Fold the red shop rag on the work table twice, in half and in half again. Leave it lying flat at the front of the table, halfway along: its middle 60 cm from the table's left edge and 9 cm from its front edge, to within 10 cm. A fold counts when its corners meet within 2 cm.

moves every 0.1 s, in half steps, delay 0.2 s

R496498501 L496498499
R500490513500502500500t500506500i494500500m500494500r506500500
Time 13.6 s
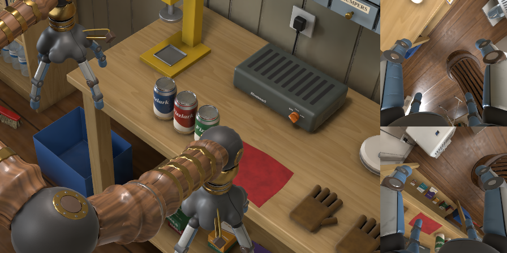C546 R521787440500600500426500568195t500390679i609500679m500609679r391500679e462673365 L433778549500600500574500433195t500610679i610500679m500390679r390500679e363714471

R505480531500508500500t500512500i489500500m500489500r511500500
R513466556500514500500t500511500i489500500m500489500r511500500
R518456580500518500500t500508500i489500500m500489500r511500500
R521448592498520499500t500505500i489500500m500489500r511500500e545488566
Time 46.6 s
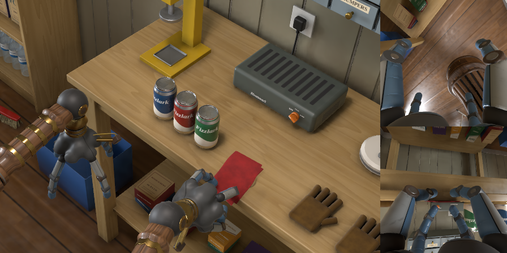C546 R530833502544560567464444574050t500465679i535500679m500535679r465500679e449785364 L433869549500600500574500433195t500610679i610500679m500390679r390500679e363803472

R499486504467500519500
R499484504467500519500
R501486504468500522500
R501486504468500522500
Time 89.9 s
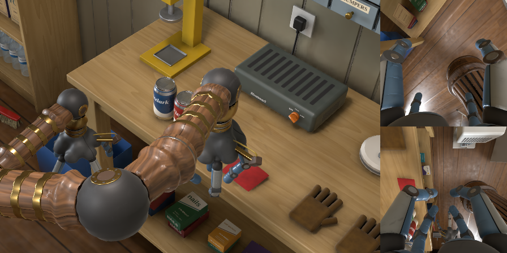C546 R523790484500600500400500496050t500465679i535500679m500535679r466500679e476697393 L433868549500600500574500433195t500610679i610500679m500390679r390500679e363803472

hold
hold
hold
hold
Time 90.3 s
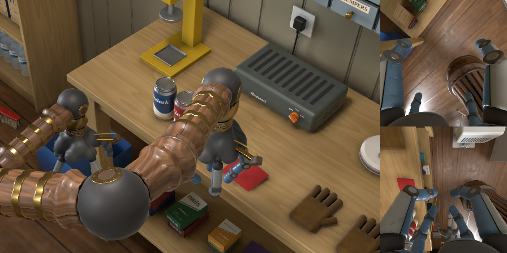C546 R523790484500600500400500496050t500465679i535500679m500535679r466500679e477697393 L433869549500600500574500433195t500610679i610500679m500390679r390500679e363803472

hold
hold
hold
hold
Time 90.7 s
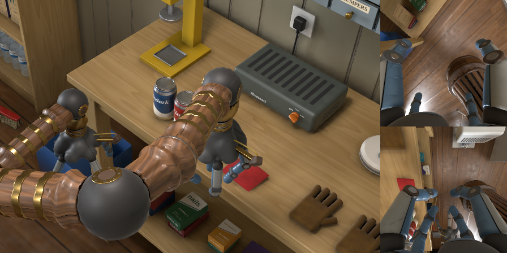C546 R523790484500600500400500496050t500465679i535500679m500535679r466500679e477697393 L433869549500600500574500433195t500610679i610500679m500390679r390500679e363803472

hold
hold
hold
hold
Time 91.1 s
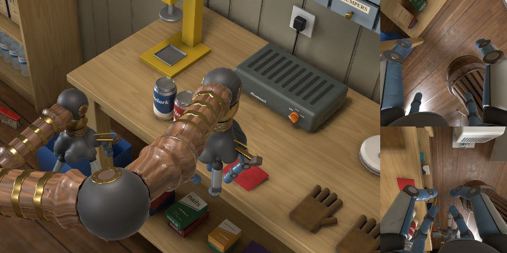C546 R523790484500600500400500496050t500465679i535500679m500535679r466500679e477697393 L433869549500600500574500433195t500610679i610500679m500390679r390500679e363803472

done
